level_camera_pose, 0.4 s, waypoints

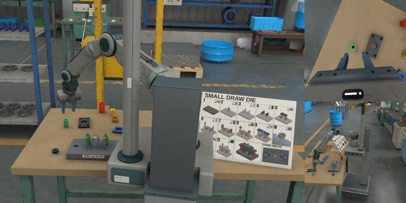R -405 701 1612, -16 95 27, 85 -1 53, 43. Base. Camera 809, 1 37 93, 100 -3 0
R399675653484595527585499553043 B500500500

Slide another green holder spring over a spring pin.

R393681659477594525573500568043
